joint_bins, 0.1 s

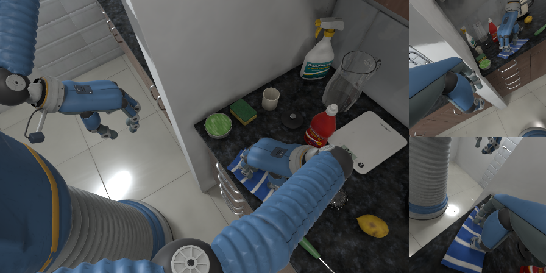R joints 72 23 75 34 -43 -73 -111, 733 -261 26, 0 0 -100, -31 95 0, 50, tips 26 36 198, 42 113 200, 11 112 199, -18 65 106. L joints 92 23 59 142 36 92 -54, 418 69 193, -1 0 -100, -100 0 1, 36, tips 26 -43 198, 42 -105 200, 11 -106 199, -18 -65 107. Torso joints 475. Camera 488 -458 865, 17 46 -87, 85 -52 -10

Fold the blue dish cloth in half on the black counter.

128 128 128 127 128 128 128 69 128 129 128 128 127 128 128 126 128 128 128 128 128 128 128 128 128 128 128 60 128 128 128 128 128 128 128 128 128 128 128 128 128
